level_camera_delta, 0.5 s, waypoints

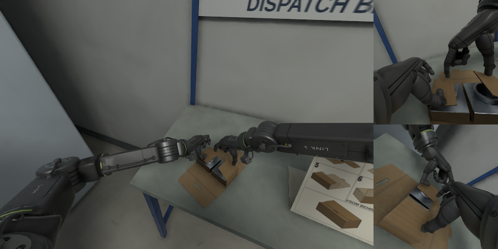R 146 466 361, -3 100 2, -68 -3 73, 52, tips 12 -6 104, 13 81 105, 5 37 62, -8 34 55, -18 33 50. L 90 477 399, 64 77 4, -36 34 -87, 26, tips 15 -13 90, 13 -66 91, 5 -37 62, -8 -34 55, -17 -33 50. Base. Camera 536, 0 64 76, 100 0 0

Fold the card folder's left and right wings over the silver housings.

R496511506498500497493t501506501i500501500m500500500r500500500l500500500 L500501500500500500501t503500500i500500500m500500501r500500500l500500500 B500500500
